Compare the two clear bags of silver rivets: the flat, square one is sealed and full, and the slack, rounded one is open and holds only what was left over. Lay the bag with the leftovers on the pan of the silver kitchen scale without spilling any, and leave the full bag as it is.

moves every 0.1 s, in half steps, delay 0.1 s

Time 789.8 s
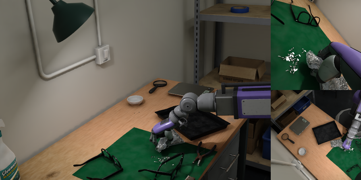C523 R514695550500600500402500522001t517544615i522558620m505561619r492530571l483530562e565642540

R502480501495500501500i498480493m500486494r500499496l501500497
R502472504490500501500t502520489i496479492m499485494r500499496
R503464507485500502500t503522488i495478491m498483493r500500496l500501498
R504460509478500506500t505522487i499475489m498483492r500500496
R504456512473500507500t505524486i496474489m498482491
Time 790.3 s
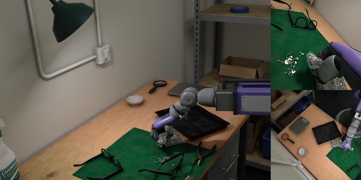C523 R514690551499600492403500522000t516544615i524557622m505558620r492529566l483531557e566638543

R505452515470500508500t505526485i494474488m501480490r500500497
R506448517473500507500i495473487
R507444520481500505500t505526485i493473487m499479489
R508446521489500503500t506527484m498479488
R507452520m498478488
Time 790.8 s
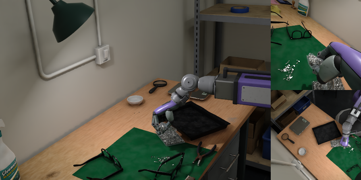C523 R515677554493595471403500522000t515545615i525556622m506557622r492529564l483531557e568631554

R505464519t506527484i491473487m498477487
hold
R502492504t506527484m497475485
hold
hold
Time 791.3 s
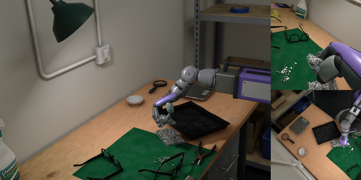C523 R515672557493595470403500522000t515546615i526556621m507558623r492529564l483531557e569626558

R503496502t507528483i490473486
R507492516
R510488534t507528483
R513486552500502500500t508528483m497473484
R518482564500504500500
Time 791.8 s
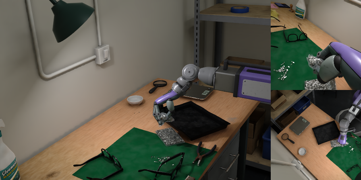C523 R516670561493595470403500522000t513547615i526554621m507559624r492529564l483531557e570625560

R522480576500506500500
R524480584502510501500t509528483i490475487m497472483
R525480594503514499500m497471483
R527480603501518498500t510528483
R530482606500520500500m497470482
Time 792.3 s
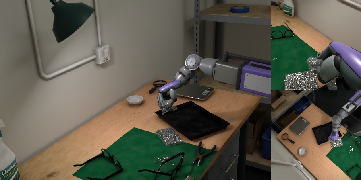C523 R521666582491595471405500531000t510547615i525551620m507560625r492529564l483531557e573622575

R530484609502522501500
R530484609503524499500
R529486604501526498500
R530490606500526500500i492481489
R530492606502526501500
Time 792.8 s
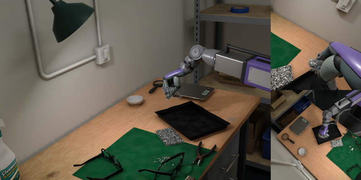C523 R528663610485595472413501550000t508548615i524547619m507560625r492529564l483531557e579619593

R530494606503526499500t513528483m497470482
R531494607503528499500
R530498606503526499500
R530500606503524499500
R528504605503522499500m497469482
